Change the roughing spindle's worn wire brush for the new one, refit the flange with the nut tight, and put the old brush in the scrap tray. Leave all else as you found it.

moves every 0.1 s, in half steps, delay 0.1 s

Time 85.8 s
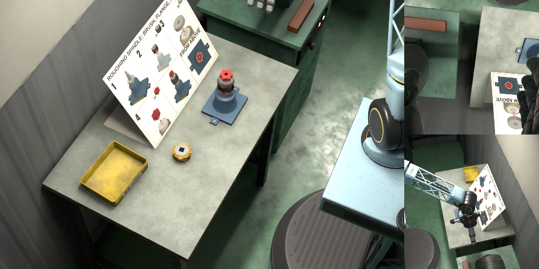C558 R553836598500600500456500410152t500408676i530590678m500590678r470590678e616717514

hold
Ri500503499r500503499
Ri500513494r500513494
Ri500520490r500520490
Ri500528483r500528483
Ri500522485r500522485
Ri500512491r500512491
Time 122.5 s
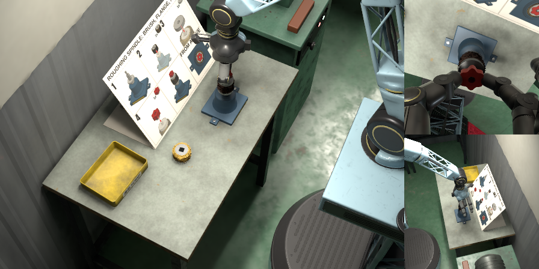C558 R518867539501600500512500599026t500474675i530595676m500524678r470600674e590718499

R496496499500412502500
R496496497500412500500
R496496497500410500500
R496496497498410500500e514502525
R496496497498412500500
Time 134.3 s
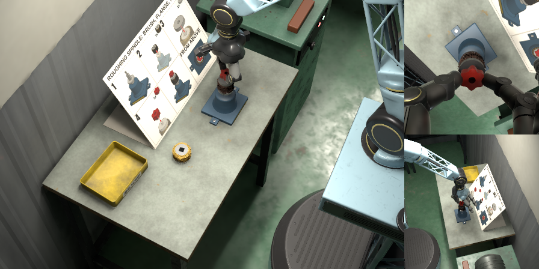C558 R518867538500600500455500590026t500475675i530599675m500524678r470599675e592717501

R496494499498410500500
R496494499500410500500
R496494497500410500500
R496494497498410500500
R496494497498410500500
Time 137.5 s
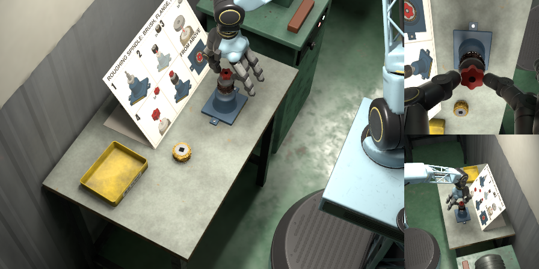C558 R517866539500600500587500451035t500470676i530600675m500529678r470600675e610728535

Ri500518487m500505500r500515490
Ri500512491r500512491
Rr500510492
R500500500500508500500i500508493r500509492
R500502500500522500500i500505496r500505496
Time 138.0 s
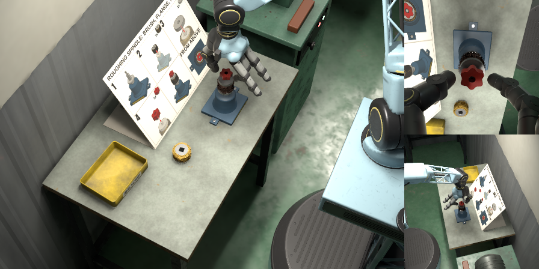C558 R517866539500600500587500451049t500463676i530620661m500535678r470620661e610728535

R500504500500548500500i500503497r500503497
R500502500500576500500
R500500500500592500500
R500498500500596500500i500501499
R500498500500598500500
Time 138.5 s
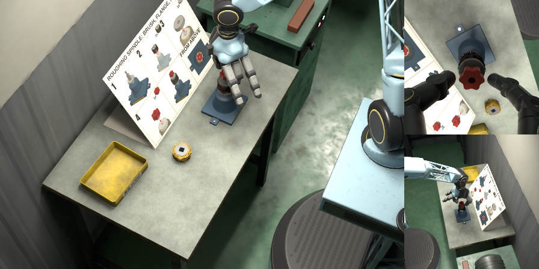C558 R517867539500600500542500409049t500463676i530624657m500535678r470624657e606724528

R500498500500596500500
R500500498500594500500
R500500498500594500500
R500500500500592500500
R500500500500592500500
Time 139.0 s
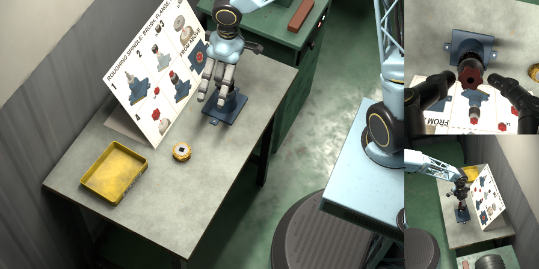C558 R517867539500600500454500411049t500463676i530625657m500535678r470624657e601720517

R500500500500590500500e488494477
R502500500500590500500
R502500500500590500500
R500498500500588498500
R500498500500588498500
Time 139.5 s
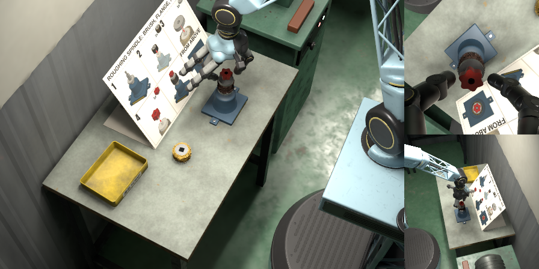C558 R518867538500600500403500477049t500463676i530625657m500535678r470624657e597719510

R500500500500590500500
R500500500500590500500
R500500500500588500500
R500500500502588500500
R500498498500590500500e494498487
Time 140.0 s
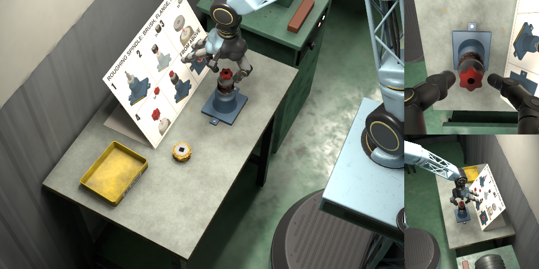C558 R517867539500600500419500558049t500463676i530625657m500535678r470624657e594718504

R500498498500590500500
R500500500500588500500
R500500500500586500500
R500500500500586500500
R500500500500586500500
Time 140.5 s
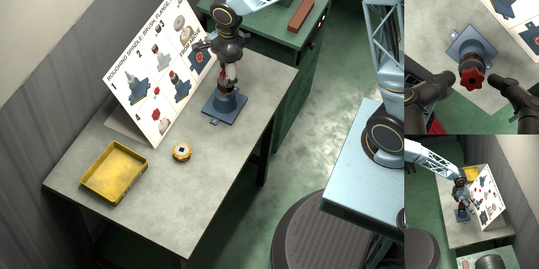C558 R517867538500600500489500599049t500463676i530625657m500535678r470624657e591717500

R498500500500586500500
R498500500500584500500
R500500500500584500500
R500500500500586498500
R500500500500586498500
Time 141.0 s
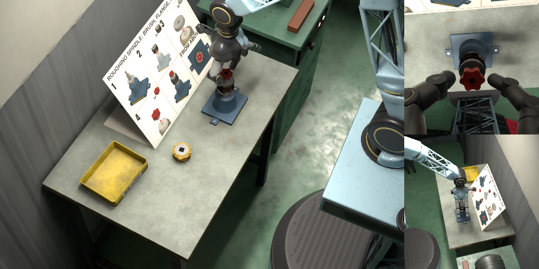C558 R517867538500600499565501576049t500463676i530625657m500535678r470624657e589717496

R500500500500586500500
R500500500502586500500e496500489
R500500500502586500500
R500500500500584500500
R500498500500584500500
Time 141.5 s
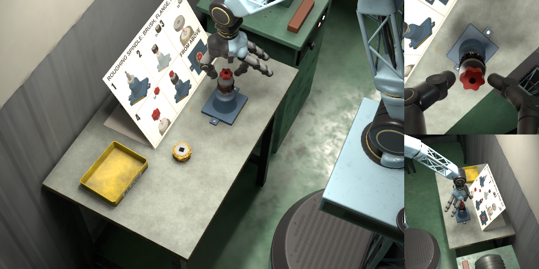C558 R517867539500600500600500504049t500463676i530625657m500535678r470624657e587717492

R500498500500586500500
R500500500500566500500
R500500500500532500500
R500500500
hold
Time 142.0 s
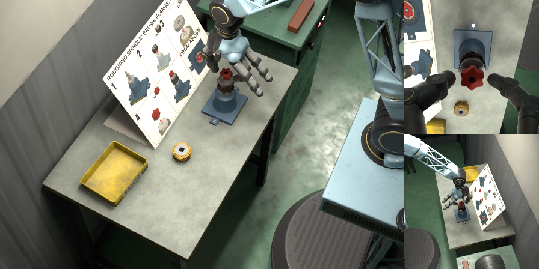C558 R517867539500600500587500451049t500463676i530625657m500535678r470624657e585717489

Rt500503500m500496500
Rt500505500m500495500
Rm500495500
Rt500505500m500495500
Rt500505500m500495500
Rt500505500m500495500
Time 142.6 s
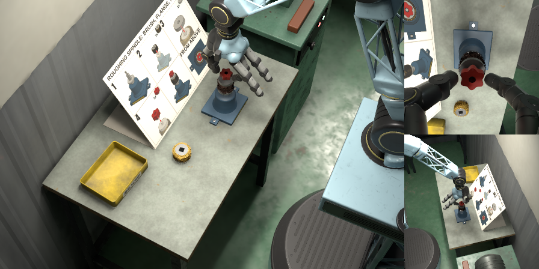C558 R517867539500600500587500451039t500468676i530625657m500530678r470624657e585718489

Rt500505500m500495500
Rt500504500m500499500
Rt500504500
Rt500508497i500497502m500485495r500497502
Rt500517494i500493506m500471488r500493506
Rt500524490i500493506m500460481r500492506
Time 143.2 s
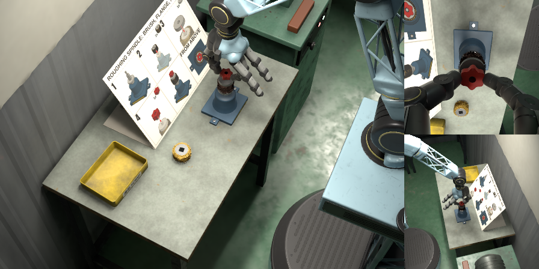C558 R517867539500600500587500452029t500474676i530624658m500526678r470624658e585718489

Ri500492506m500462482r500492506
Rt500524490i500492506m500462482r500492506
Ri500492506r500492505
Ri500492505r500492505
Ri500492505r500492505
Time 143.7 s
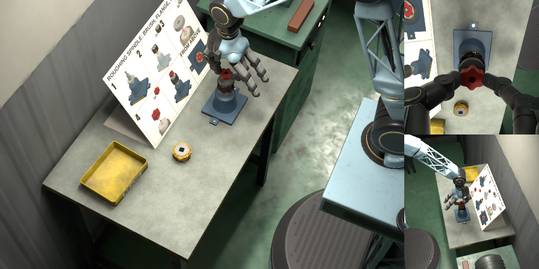C558 R517867539500600500587500452026t500475675i530612667m500524678r470612667e584718489

R500496500500492500500i500492505r500492504
R500494500500476500500i500492505r500492504
R500492502500456500500i500492504r500493504
R500492502500432500500
R500492502500418500500r500496503
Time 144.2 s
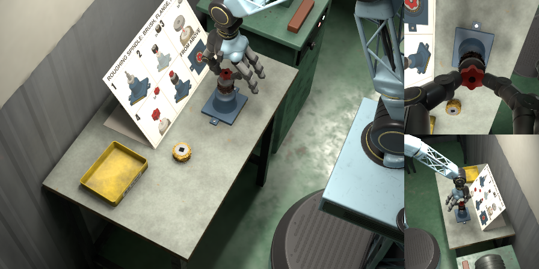C558 R517867538500600500595500468026t500475675i530600674m500524678r470600673e585718489

R500492502500414500500i500497501r500496502
R500492502500414502500
R500492502500414502500
R500492502500414500500
R498492502500412500500e515498517
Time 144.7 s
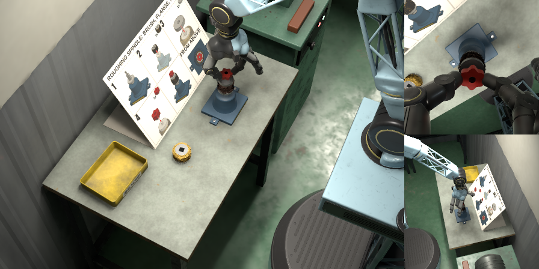C558 R517867538500600500589500545026t500475675i530595676m500524678r470595676e587717493

R500494502500412502500
R502500500500414502500
R500500498500416500500
R500500500500416500500
R500500500500414500500
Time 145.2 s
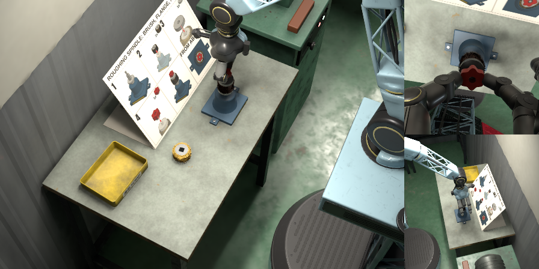C558 R517866538500600500528500596026t500475675i530595676m500524678r470595676e590717497

R502500500500414500500
R500500498500414500500
R500500500500412500500
R500500500500410500500
R500500500500410500500e512502523
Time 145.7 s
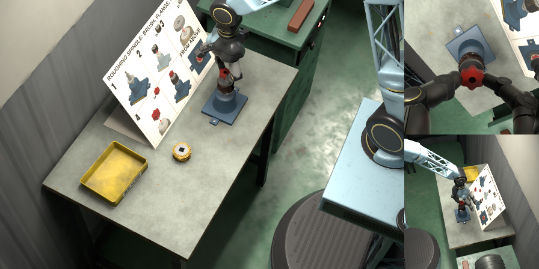C558 R517866538500600500448500586026t500475675i530595676m500524678r470595676e593717500

R502500500500424500500
R502500500500460500500
hold
hold
hold
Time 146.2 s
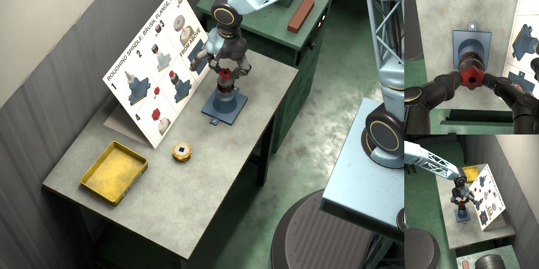C558 R517866538500600500412499548026t500475675i530595676m500524678r470595676e595717504

hold
R500490500
R502480500
R502474500
R504476503
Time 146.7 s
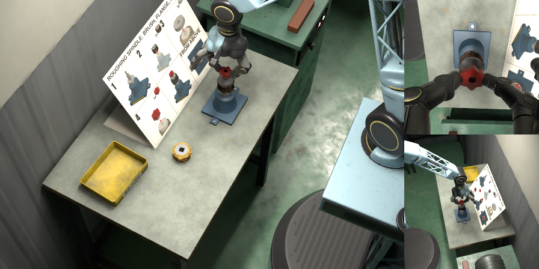C558 R518863538500600500413499549026t500475675i530595676m500524678r470595676e596717503

R517480517
R536486533498500498500
R547494542
R549504542
R549510542
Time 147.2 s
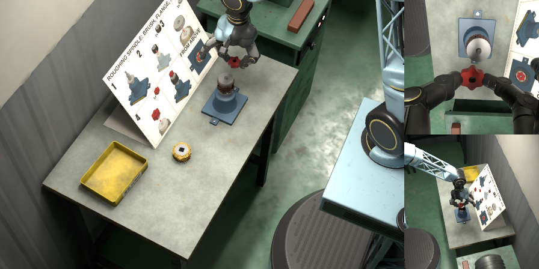C558 R525860545500600500413500549026t500475675i530595676m500524678r470595676e600715501

R549512544
R546514545
R547518544
R545530541
R544546535
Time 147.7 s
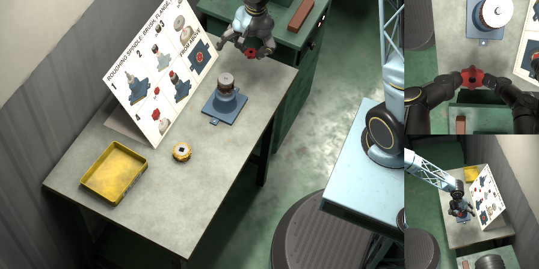C558 R538864557500600499413500549026t500475675i530595676m500524678r470595676e604715504

R543556533
R539558530
R526560521502500500500
R513564509
R507568503
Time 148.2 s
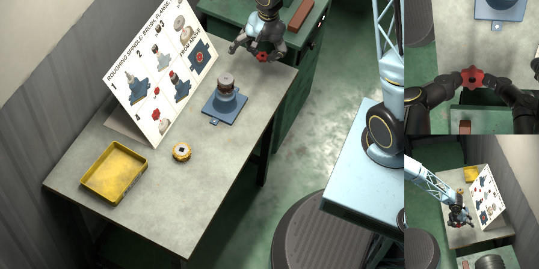C558 R548880564500600500413500549026t500475675i530595676m500524678r470595676e601719515

R507568503
R507566507
R505562507
R503546505
R502530500
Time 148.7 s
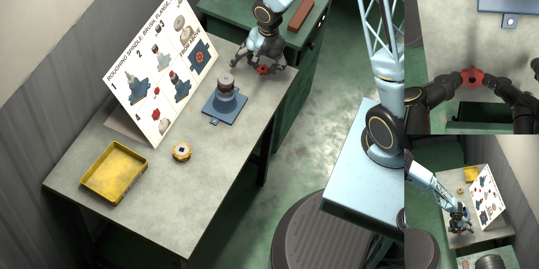C558 R549898566500600500413501549026t500475675i530595676m500524678r470595676e593727527

R500522500
R500520500
R500514500
R500508498
R500506500
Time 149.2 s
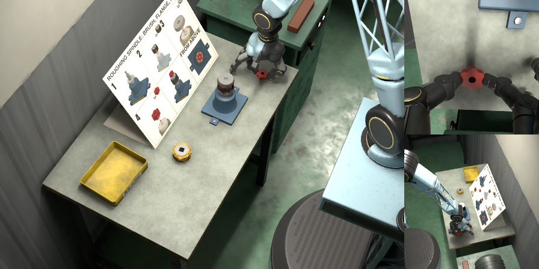C558 R550903566500600500413500549026t500475675i530595676m500524678r470595676e589731531

R500506500
R500506500
R500504500
hold
hold
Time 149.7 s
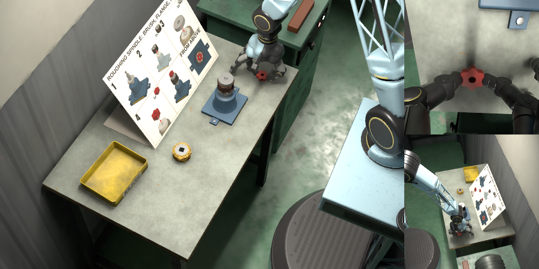C558 R550905566500600500413500549026t500475675i530595676m500524678r470595676e588732532

R500502500
R500506500
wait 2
Rt500512496m500480493
Rt500499500m500499500
Rm500501500
hold
Rt500499500
Rm500500499
